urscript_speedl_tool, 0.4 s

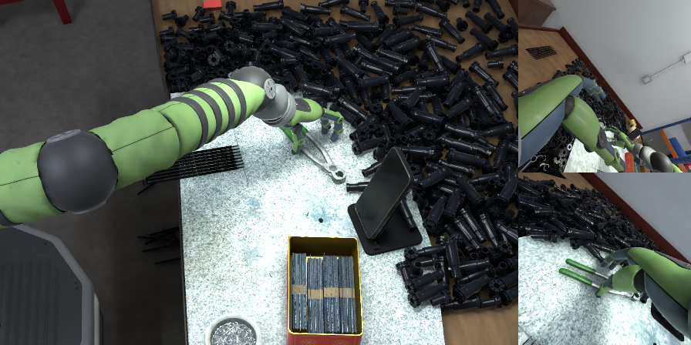R 76 1145 961, -1 100 0, 88 1 48, 60, tips 19 43 146, 33 116 143, 9 122 143. L -95 922 1236, 48 12 -87, -86 -14 -49, 118, tips 15 27 141, 23 -110 144, 6 -110 144. Camera 1921, 0 78 62, 100 0 0

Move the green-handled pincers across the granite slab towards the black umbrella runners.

speedl(in_tool([0.000, 0.000, 0.000, 0.00, 0.00, 0.00]), a=5) # right
rq_move(165) # right
set_thumb([-0.014, 0.001, 0.000]) # right
set_index([-0.003, -0.025, 0.006]) # right
set_middle([0.000, -0.046, 0.006]) # right
speedl(in_tool([0.000, 0.000, 0.000, 0.00, 0.00, 0.00]), a=5) # left
rq_move(0) # left
set_thumb([0.000, 0.000, 0.000]) # left
set_index([0.000, 0.000, 0.000]) # left
set_middle([0.000, 0.000, 0.000]) # left
